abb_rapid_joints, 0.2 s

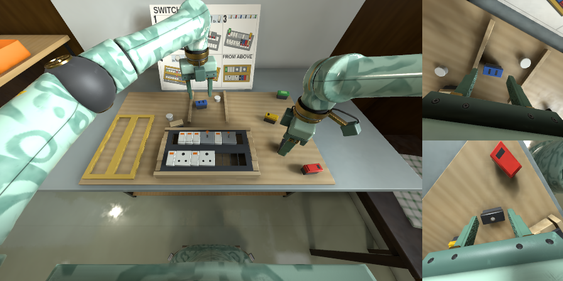R joints 131 51 -120 123 124 -88 31, 458 -227 843, -1 0 -100, -88 48 1, 60. L joints 105 2 -80 47 122 -119 -84, 660 40 874, 1 0 -100, 19 -98 0, 60. Torso joints 178. Base. Head 0 54. Camera 215 0 1198, 58 0 -81, 0 -100 0
T_ROB_R: MoveAbsJ [131.4,51.2,-120.1,123.1,123.6,-87.6,30.7], vmax, fine, tool0;
T_ROB_R: g_MoveTo 59.9;
T_ROB_L: MoveAbsJ [105.4,1.7,-79.8,46.9,122.2,-118.7,-84.0], vmax, fine, tool0;
T_ROB_L: g_MoveTo 59.9;
Set_torso [177.5];
Set_base [0.0,0.0,0.0];
Set_head [0.0,54.4];

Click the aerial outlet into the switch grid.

T_ROB_R: MoveAbsJ [131.2,51.2,-120.1,122.9,123.4,-87.6,30.6], vmax, fine, tool0;
T_ROB_R: g_MoveTo 34.9;
Set_base [-0.1,0.0,0.0];
